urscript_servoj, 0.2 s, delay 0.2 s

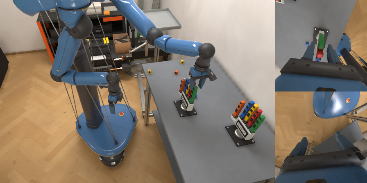R joints -5 -37 138 0 -100 5, 210 -205 839, 0 0 -100, 0 100 0, 94. L joints -29 59 48 0 -107 148, 644 -100 1036, 0 0 -100, -87 -48 0, 42. Torso joints 689. Base. Camera 558 -914 1770, -20 67 -72, 96 29 1
servoj([-0.0804, -0.6473, 2.4012, -0.0003, -1.7539, 0.0799]) # right
rq_move(0) # right
servoj([-0.5101, 1.0339, 0.8437, -0.0002, -1.8730, 2.5867]) # left
rq_move(140) # left
set_torso([0.689])
set_base([0.000, 0.000, 0.0000])

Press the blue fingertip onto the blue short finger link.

servoj([-0.0827, -0.6446, 2.4002, -0.0006, -1.7565, 0.0822]) # right
servoj([-0.3958, 0.9854, 1.0290, 0.0449, -1.9582, 2.4972]) # left
set_base([0.000, 0.000, 0.0001])
